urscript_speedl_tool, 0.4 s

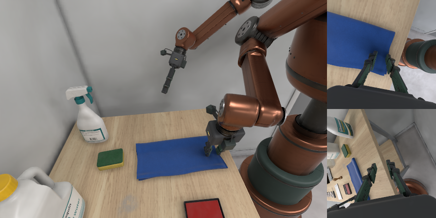R -14 455 736, -40 81 -42, 8 49 87, 36. L 160 527 393, -3 96 26, 99 0 11, 32. Camera 1459, -3 62 78, 100 5 0

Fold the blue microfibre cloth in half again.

speedl(in_tool([0.000, 0.000, 0.000, 0.00, 0.00, 0.00]), a=5) # right
rq_move(188) # right
speedl(in_tool([0.001, -0.001, 0.005, 0.00, 0.00, 0.00]), a=5) # left
rq_move(197) # left
